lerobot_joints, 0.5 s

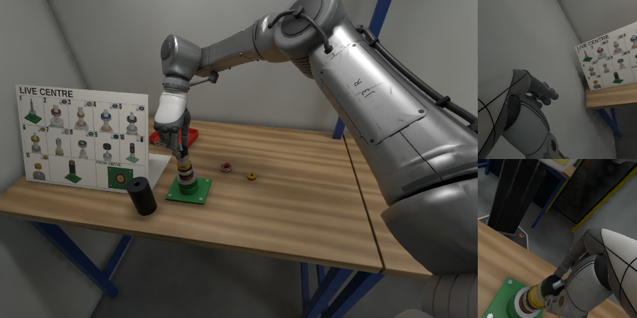R joints 105 32 -124 57 -13 85 53, 635 -47 169, 0 0 -100, -84 54 0, 16, tips 15 28 134, 16 72 135, 7 49 67, -11 47 60. L joints 16 108 31 104 106 -94 26, 461 524 500, 0 0 -100, -100 0 0, 104, tips 9 10 133, 25 -112 135, 7 -113 135, -11 -113 131. Torso joints 711. Base. Head -20 41. Camera 135 -26 557, 70 -26 -66, -34 -94 0
{"right_j1.pos": 104.7, "right_j2.pos": 32.3, "right_j3.pos": -123.5, "right_j4.pos": 57.4, "right_j5.pos": -13.4, "right_j6.pos": 85.3, "right_j7.pos": 52.8, "right_grip.pos": 15, "right_thumb_x.pos": 14.9, "right_thumb_y.pos": 28.4, "right_thumb_z.pos": 134.0, "right_index_x.pos": 15.9, "right_index_y.pos": 72.1, "right_index_z.pos": 135.4, "right_middle_x.pos": 7.0, "right_middle_y.pos": 48.6, "right_middle_z.pos": 67.4, "right_ring_x.pos": -10.7, "right_ring_y.pos": 46.9, "right_ring_z.pos": 60.2, "left_j1.pos": 15.7, "left_j2.pos": 107.6, "left_j3.pos": 30.7, "left_j4.pos": 103.9, "left_j5.pos": 105.5, "left_j6.pos": -94.1, "left_j7.pos": 26.2, "left_grip.pos": 100, "left_thumb_x.pos": 8.8, "left_thumb_y.pos": 9.9, "left_thumb_z.pos": 133.1, "left_index_x.pos": 24.9, "left_index_y.pos": -112.5, "left_index_z.pos": 134.8, "left_middle_x.pos": 6.5, "left_middle_y.pos": -112.6, "left_middle_z.pos": 135.3, "left_ring_x.pos": -11.4, "left_ring_y.pos": -113.2, "left_ring_z.pos": 131.3, "t1.pos": 711.4, "forward.pos": 0.0, "left.pos": 0.0, "turn_left.pos": 0.0, "pan.pos": -20.1, "tilt.pos": 41.5}

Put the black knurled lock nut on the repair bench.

{"right_j1.pos": 104.7, "right_j2.pos": 24.6, "right_j3.pos": -123.8, "right_j4.pos": 46.1, "right_j5.pos": -21.7, "right_j6.pos": 101.8, "right_j7.pos": 31.9, "right_grip.pos": 1, "right_thumb_x.pos": 14.9, "right_thumb_y.pos": 45.3, "right_thumb_z.pos": 128.9, "right_index_x.pos": 19.3, "right_index_y.pos": 54.5, "right_index_z.pos": 130.4, "right_middle_x.pos": 6.9, "right_middle_y.pos": 47.8, "right_middle_z.pos": 68.2, "right_ring_x.pos": -10.7, "right_ring_y.pos": 47.0, "right_ring_z.pos": 60.2, "left_j1.pos": 15.7, "left_j2.pos": 107.9, "left_j3.pos": 30.7, "left_j4.pos": 104.0, "left_j5.pos": 105.7, "left_j6.pos": -94.0, "left_j7.pos": 26.4, "left_grip.pos": 100, "left_thumb_x.pos": 8.8, "left_thumb_y.pos": 9.9, "left_thumb_z.pos": 133.1, "left_index_x.pos": 24.9, "left_index_y.pos": -112.5, "left_index_z.pos": 134.8, "left_middle_x.pos": 6.5, "left_middle_y.pos": -112.6, "left_middle_z.pos": 135.3, "left_ring_x.pos": -11.4, "left_ring_y.pos": -113.2, "left_ring_z.pos": 131.3, "t1.pos": 711.4, "forward.pos": 0.0, "left.pos": -0.1, "turn_left.pos": -0.1, "pan.pos": -20.1, "tilt.pos": 41.5}
